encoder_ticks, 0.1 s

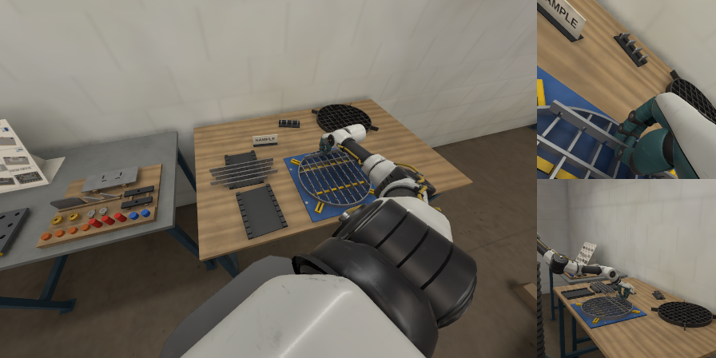R joints 1 59 67 60 -39 2, 403 -683 67, 5 -2 -100, 93 -36 6, 0, tips 15 38 124, 24 53 125, 6 53 125, -10 43 56, -22 42 51. Torso joints 454. Base. Head -38 52. Camera 50 -54 699, 48 -38 -79, -62 -79 0
2056,2724,2811,2727,1606,2072,0,15,38,124,24,53,125,6,53,125,-10,43,56,-22,42,51,454,0,0,2048,1615,2640

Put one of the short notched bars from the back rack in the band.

2081,2713,2795,2714,1581,2065,0,16,52,120,22,46,123,6,47,123,-10,43,56,-21,41,52,454,0,0,2048,1615,2640
